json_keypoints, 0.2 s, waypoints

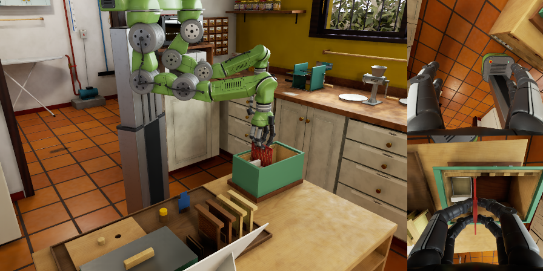R 529 -89 205, 1 3 -100, 51 86 3, 2, tips 18 -9 146, 18 9 146, -18 9 146, -18 -9 146. L 395 355 256, 0 0 -100, 0 -100 0, 126, tips 18 74 147, 18 -74 147, -18 -74 147, -18 74 147. Base. Camera 787 -1255 725, -38 85 -38, 92 40 -1
{"right": {"points": [527.1, -92.8, 324.8, 523.1, -98.3, 204.5, 534.2, -79.6, 205.2], "thumb": [18.5, -8.5, 146.1], "index": [18.4, 9.3, 145.9], "middle": [-18.4, 8.7, 145.8], "ring": [-18.4, -9.1, 145.8]}, "left": {"points": [394.8, 354.7, 375.6, 394.6, 281.6, 255.6, 394.7, 427.7, 255.6], "thumb": [18.4, 74.0, 146.6], "index": [18.4, -74.1, 146.5], "middle": [-18.4, -74.1, 146.5], "ring": [-18.4, 74.1, 146.5]}, "base": [0.0, 0.0, 0.000]}

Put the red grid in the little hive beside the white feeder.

{"right": {"points": [526.3, -93.1, 319.1, 522.9, -97.9, 198.9, 533.1, -80.7, 199.6], "thumb": [18.4, 9.7, 136.9], "index": [18.4, -18.5, 129.1], "middle": [-18.4, -19.1, 129.1], "ring": [-18.4, 16.1, 131.8]}, "left": {"points": [394.9, 354.8, 375.5, 394.7, 281.8, 255.5, 394.8, 427.9, 255.5]}, "base": [-0.1, 0.0, 0.000]}
